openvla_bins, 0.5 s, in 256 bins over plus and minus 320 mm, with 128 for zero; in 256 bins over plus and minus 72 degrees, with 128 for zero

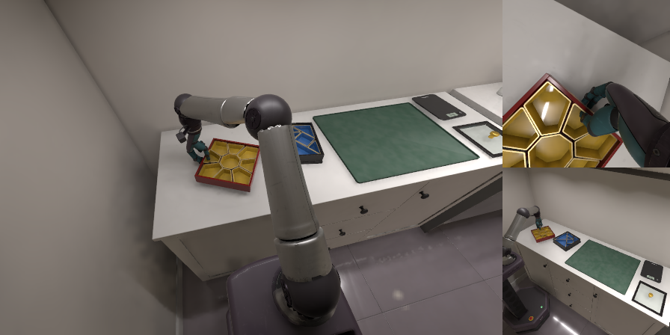R -176 -40 816, 61 54 58, -79 32 52, 15, tips 20 47 118, 24 78 126, 7 76 126, -10 40 66, -21 39 60. Base. Camera 651, 0 -63 -77

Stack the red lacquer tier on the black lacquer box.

128 119 117 128 128 128 0 128 128 128 128 127 128 128 128 128 128 128 128 128 128 128 128 128 128
